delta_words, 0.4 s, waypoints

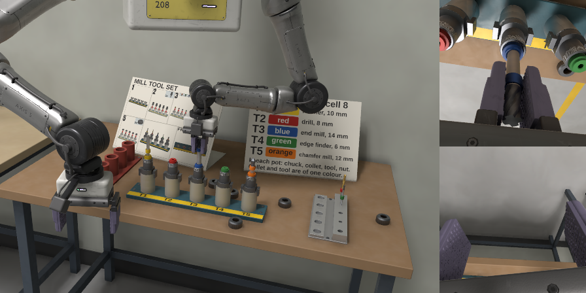R -230 496 781, 0 100 0, -100 0 -2, 94. L -30 543 1309, 0 100 0, 97 0 -25, 17. Base. Camera 736, 2 38 93, 100 -6 0

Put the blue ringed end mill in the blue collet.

R right 0 L down 22 close 8 B500500500
